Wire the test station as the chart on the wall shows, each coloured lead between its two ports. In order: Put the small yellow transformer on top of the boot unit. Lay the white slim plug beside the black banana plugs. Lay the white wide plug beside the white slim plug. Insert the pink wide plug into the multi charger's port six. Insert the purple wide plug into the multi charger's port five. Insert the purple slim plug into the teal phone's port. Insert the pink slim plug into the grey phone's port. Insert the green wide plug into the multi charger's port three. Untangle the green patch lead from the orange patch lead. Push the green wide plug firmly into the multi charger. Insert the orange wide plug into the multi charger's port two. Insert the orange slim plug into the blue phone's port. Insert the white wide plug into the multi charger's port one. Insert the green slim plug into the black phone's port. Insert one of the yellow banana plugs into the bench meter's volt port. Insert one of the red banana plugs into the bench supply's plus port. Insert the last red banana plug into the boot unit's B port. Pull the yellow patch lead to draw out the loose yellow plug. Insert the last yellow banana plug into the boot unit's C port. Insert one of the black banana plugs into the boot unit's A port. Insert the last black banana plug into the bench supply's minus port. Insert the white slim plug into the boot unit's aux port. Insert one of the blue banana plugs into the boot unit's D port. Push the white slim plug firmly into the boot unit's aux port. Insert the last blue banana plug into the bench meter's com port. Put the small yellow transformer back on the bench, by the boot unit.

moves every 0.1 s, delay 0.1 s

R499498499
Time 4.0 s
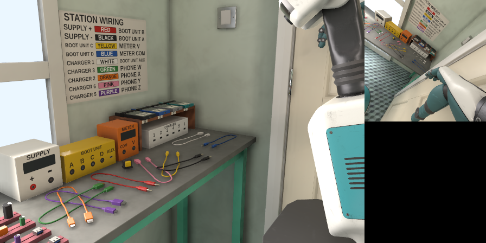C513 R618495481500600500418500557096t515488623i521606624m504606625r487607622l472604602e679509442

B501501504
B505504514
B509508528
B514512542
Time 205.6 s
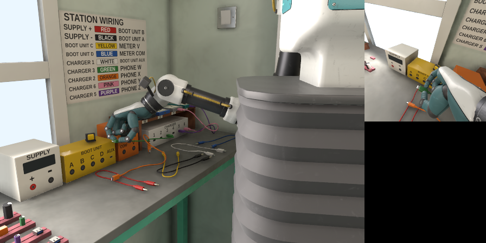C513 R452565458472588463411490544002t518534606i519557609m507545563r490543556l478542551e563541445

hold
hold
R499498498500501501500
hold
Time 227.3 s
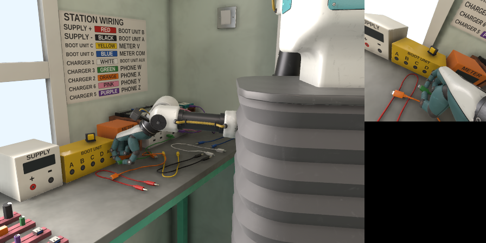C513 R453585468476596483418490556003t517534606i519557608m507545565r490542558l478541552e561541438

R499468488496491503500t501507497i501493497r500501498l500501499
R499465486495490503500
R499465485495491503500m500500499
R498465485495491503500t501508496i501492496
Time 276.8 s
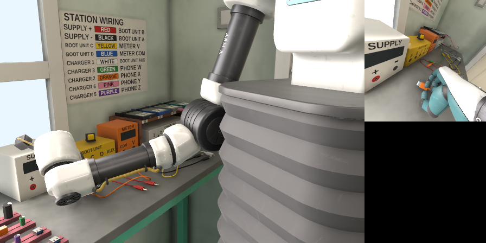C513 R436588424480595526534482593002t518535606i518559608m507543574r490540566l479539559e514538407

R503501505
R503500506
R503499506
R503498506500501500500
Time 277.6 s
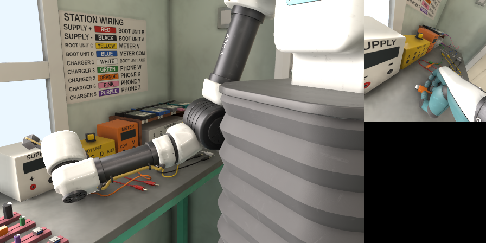C513 R438589429481595526535482592003t517534606i518560608m507543574r490540566l479539559e515538410

R501500501499502501500
R501500500499501501500
R501501500498501501500
hold
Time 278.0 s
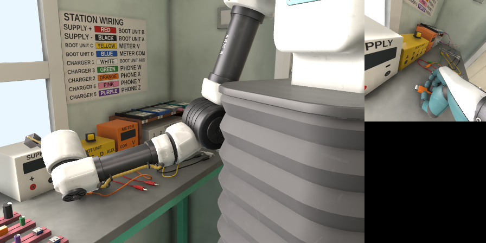C513 R438590430481595525538484591003t517533606i518560607m507543574r490540566l479539559e515538411

hold
Ri499501501
hold
Ri499501502
R501501499500499500500t500499501i499503502
R501502499499498500500
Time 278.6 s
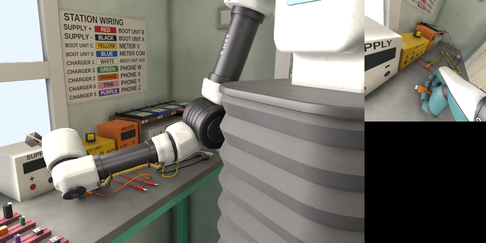C513 R438590430480595524539485591004t517533606i518560607m507543574r490540566l479539559e515538412

R501503500499497500500t500499500
R501504500499497500500i499503502
R501505500i499504503
R501506500499499500500
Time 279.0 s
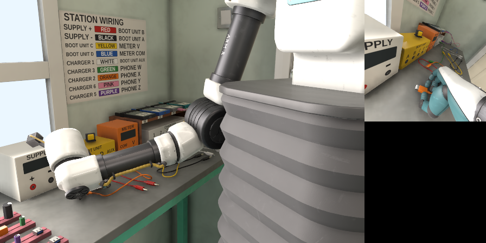C513 R438590430479595522536486592005t517532606i518560606m507543574r490540566l479539559e516539412

hold
Ri498505505
Ri498506506
hold
Ri498507506
Ri498507507
R501503499i498508507
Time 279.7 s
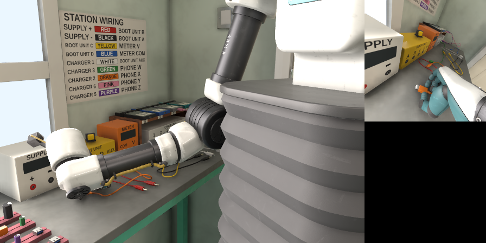C513 R438590430479595522536487592005t517532606i518560605m507543574r490540566l479539559e516539413

R501501499
R501500500i498508507
R501500500i498507505
R500497500i500497498
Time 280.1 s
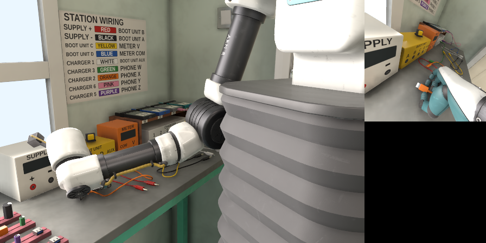C513 R438590430479595521535487593009t517532606i516568613m507543574r490540566l479539559e517539413

Ri501494495
R502499499500500501500
R501501499i501497498
R501502500
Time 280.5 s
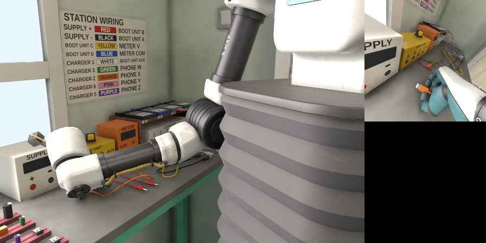C513 R438590430479595521536487593006t517532606i518563608m507543574r490540566l479539559e517539413

R500502500
hold
hold
R501501500499501500500
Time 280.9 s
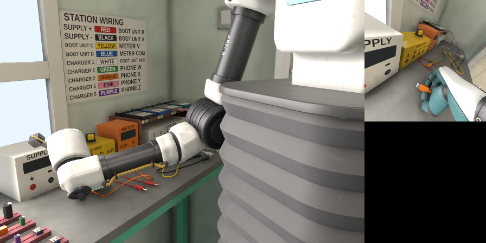C513 R438591430478595521536487593005t517533606i518562608m507543574r490540566l479539559e517539413

R501501500500502500500t500503501i500495500
hold
Ri500494500
R501498499t500498500i500499499
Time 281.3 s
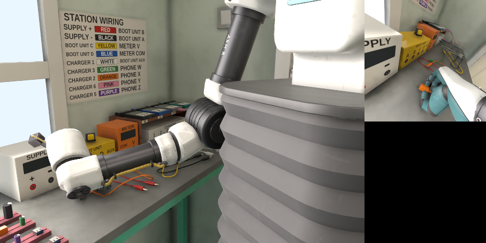C513 R438591430478595521537488592001t518535606i518558608m507543574r490540566l479539559e517539413

R501494500t500501499i501497498m500500499r500500499
R500490500t500505497i501494496m500500497r500500497l500500498
R500486499
R500484499t500503499i500497499m500500497r500500497l501500497
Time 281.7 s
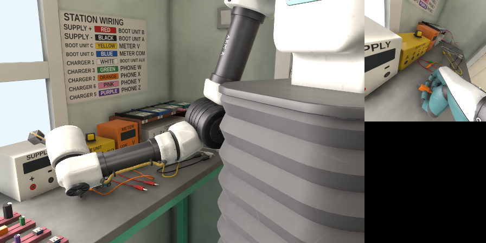C513 R438589430479595521537488592000t517535605i519556607m507543572r490540564l479539558e517539413

R501484499500500500500m500500497r500500497
R501488499m500500497l501501498
Rt501504499i501496499m500500497r500500497l500500498
hold
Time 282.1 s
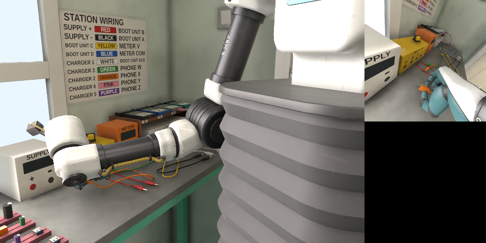C513 R438584430479595521537488592000t517535606i519556607m507543568r490540561l479540555e517539414

Rt501504498m500500497r500501497l500500498
hold
R500495498500499501500
R500490495501497503500m500501498r500501499l500501499
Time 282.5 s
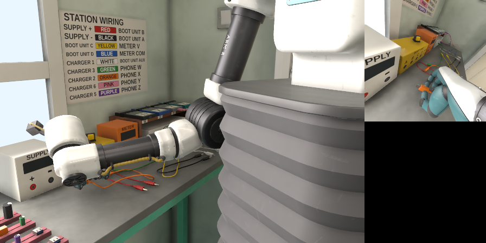C513 R438584430479595521537488592000t518535606i519555608m507543565r490541558l479540553e517539414

R500481490502493507500
R498472483504489510500
R495465480503487510500m500501500r499501499l500501499
R493462478502486509500
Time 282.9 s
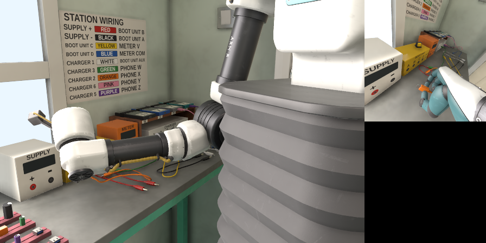C513 R437576426468592521528488595000t518535606i519555608m507544564r490542557l478541552e521540413

R490460479501485506500
R488461479500485503500t501505498i501495498
R485460481500486501500i500496498m500500499r500501499
R485459482500487501500t501504498
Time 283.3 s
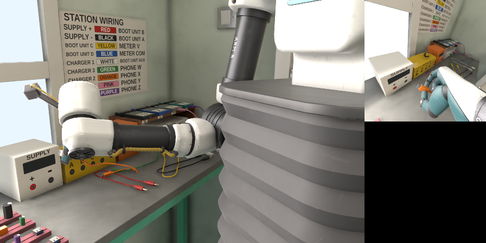C513 R433561417458590514510489599000t518535606i519555608m507545564r489542557l478541552e525541409

R485458485500488501500
R486456487500488502500
R487456490499490504500
R490455493499492507500
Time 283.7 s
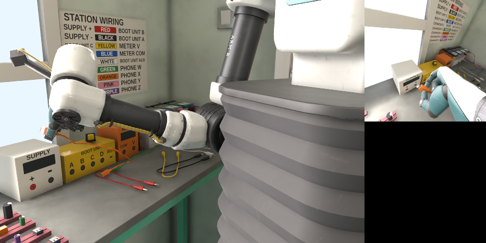C513 R427545412455589507494489599000t518535606i519555608m507545563r490543556l478541551e520539405

R493456496499495509500
R496459498500497510500
R498466499500498509500
R500476499500499506500
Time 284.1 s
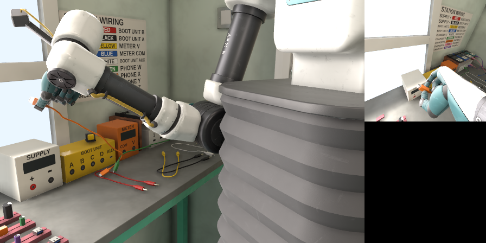C513 R424529410445583502488490599000t518535606i519555608m507545563r490543556l478541551e516538403

R500485500500499504500
hold
R501497499
hold
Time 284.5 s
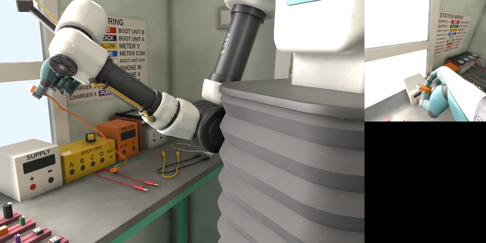C513 R423524410441581501488489599000t518535606i519555608m507545563r490543556l478541551e515538403

hold
hold
hold
hold
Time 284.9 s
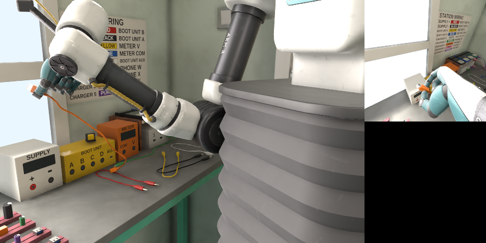C513 R424524410441581501488489599000t518535606i519555608m507545563r490543556l478541551e515538403

R504495501499501502500
R508491503499501504500
R514485506499502506500
R519481507500502508500
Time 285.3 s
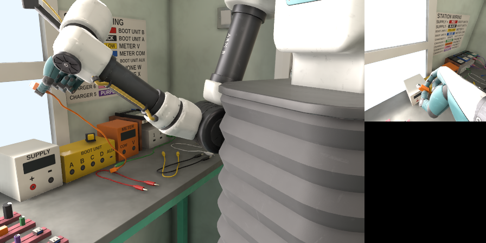C513 R425522411438579501489490599000t518535606i519555608m507545563r490543556l478541551e516538403

R521476507500502509500
R519472506500501509500
R515468504500501507500
R511467501500500505500
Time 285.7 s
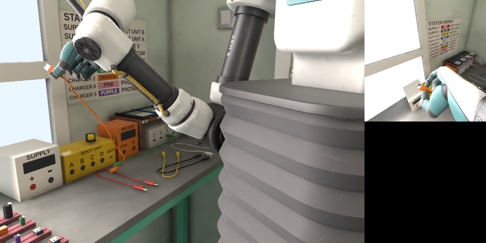C513 R432513414430571502492490599000t518535606i519555608m507545563r490543556l478541551e520539404

R507465499500500504500
R504465498500500504500
R502464498500502504500
R501464499500503505500
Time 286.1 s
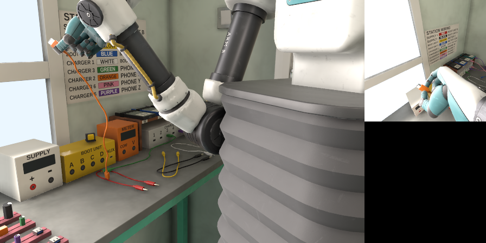C513 R434500415426567502493490599000t518535606i519555608m507545563r490543556l478541551e515538399

R500464500500504506500
R500465501500505507500
R499468500500505507500
R498472499500505507500
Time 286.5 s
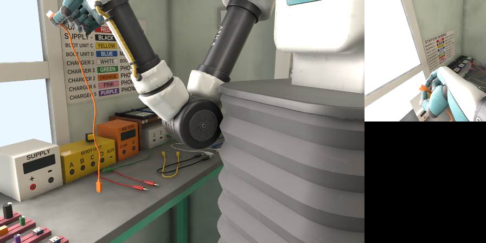C513 R434486415421561506500490599000t518535606i519555608m507545563r490543556l478541551e505533393

R499478499500504505500
R501485500500503503500
R501492500
R501496500501501501500
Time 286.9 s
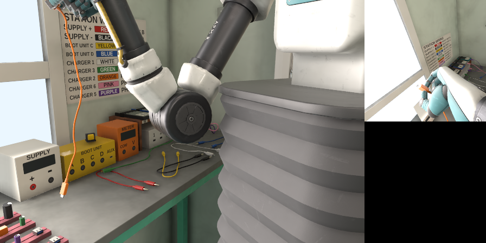C513 R433479415418556510505490599000t518535606i519555608m507545563r490543556l478541551e499529390

hold
hold
hold
hold
